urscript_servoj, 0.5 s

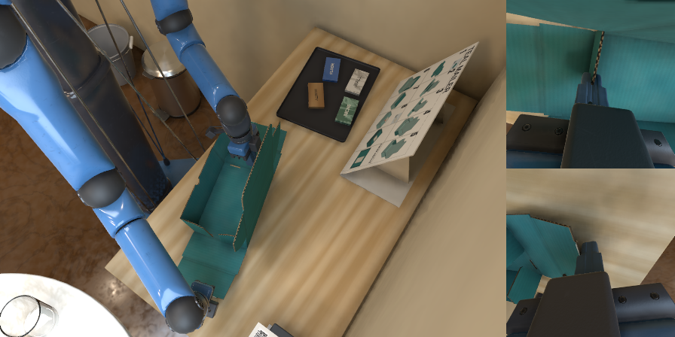R joints 28 12 69 12 -95 -35, 426 -345 839, -12 29 -95, 10 -95 -31, 0. L joints -34 -11 99 -6 -78 38, 363 55 853, 20 -1 -98, 6 -100 3, 2. Torso joints 819. Base. Camera 667 -453 1912, -24 41 -88, 90 44 -4
servoj([0.4839, 0.2142, 1.1992, 0.2090, -1.6608, -0.6078]) # right
rq_move(255) # right
servoj([-0.5869, -0.1880, 1.7244, -0.1042, -1.3579, 0.6624]) # left
rq_move(249) # left
set_torso([0.819])
set_base([0.000, 0.000, 0.0000])

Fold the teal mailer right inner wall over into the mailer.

servoj([0.4790, 0.1704, 1.3358, 0.2571, -1.7473, -0.5778]) # right
servoj([-0.6047, -0.1660, 1.6974, -0.1159, -1.3872, 0.6688]) # left
rq_move(255) # left
set_base([0.000, 0.000, -0.0003])
